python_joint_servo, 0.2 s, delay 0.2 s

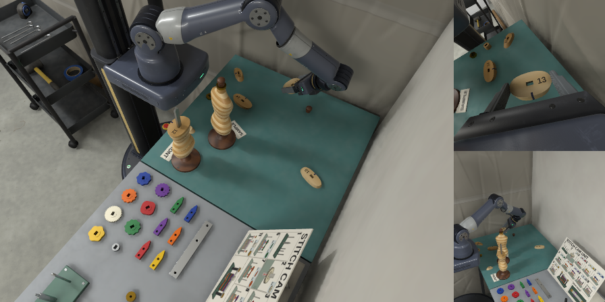R joints -21 74 49 25 96 31, 477 261 91, -68 20 -70, 28 96 0, 84. Torso joints 590. Base. Camera 727 -592 986, -28 44 -85, 84 55 1
arm.servo_j([-0.364, 1.288, 0.852, 0.444, 1.672, 0.535])
arm.gripper.move(0.084)
torso.move(0.590)
base.move(0.000, 0.000, 0.000)

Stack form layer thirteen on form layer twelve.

arm.servo_j([-0.257, 1.085, 1.094, 0.495, 1.604, 0.582])
arm.gripper.move(0.078)
